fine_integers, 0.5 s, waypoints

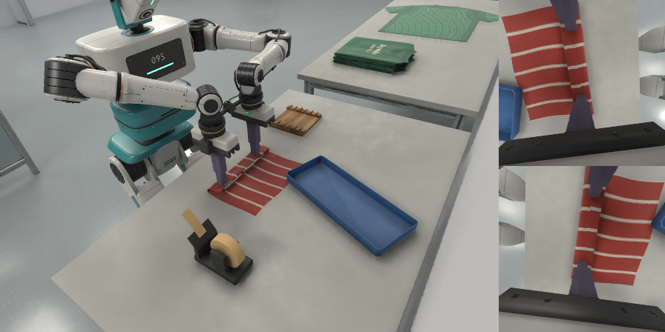R 477 -82 28, 0 0 -100, 99 12 0, 0. L 459 83 28, -1 0 -100, -99 -12 1, 0. Base. Camera 1065 -519 659, -57 53 -63, 73 68 -8
47709,-8190,2760,20866,23462,18,0,45942,8280,2787,23456,-20847,-59,0,0,0,0

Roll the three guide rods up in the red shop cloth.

48101,-8166,2669,20871,23451,-2,0,46380,8291,2580,23453,-20867,-78,0,27,-5,-4
